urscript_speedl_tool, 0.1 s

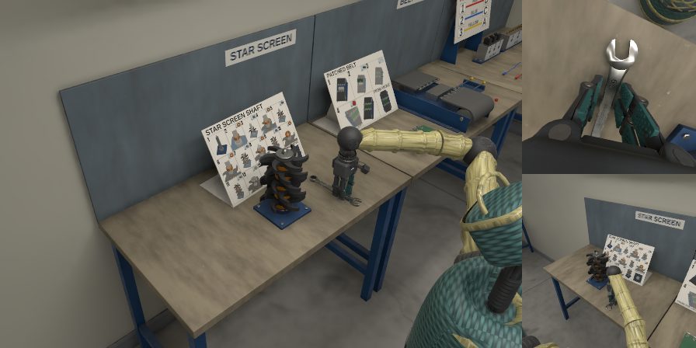R 309 1041 1291, 0 100 0, -69 0 -72, 31. Base. Camera 1062, 0 60 80, 100 0 0

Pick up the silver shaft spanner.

speedl(in_tool([0.000, 0.000, 0.000, 0.00, 0.00, 0.00]), a=5)
rq_move(255)
set_base([0.000, 0.000, 0.00])
